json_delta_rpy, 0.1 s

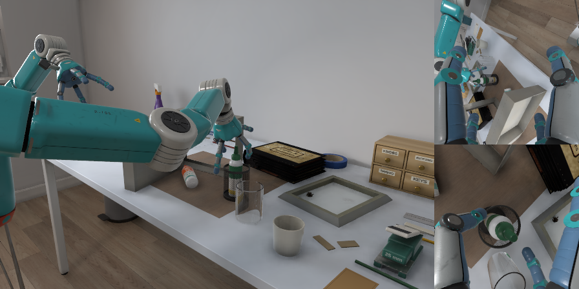R 699 -222 148, 45 4 -89, 8 -100 0, 72, tips 0 -43 123, 96 0 108, 0 42 123, -96 0 109. L 408 91 310, 9 -77 -64, -95 13 -29, 126, tips 0 73 123, 73 0 123, 0 -73 123, -73 0 123. Camera -26 -837 464, 69 66 -29, 69 -72 0

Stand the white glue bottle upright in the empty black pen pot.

{"right": {"position": {"x": -6.2, "y": -0.5, "z": 15.9}, "grip": 0.62}}
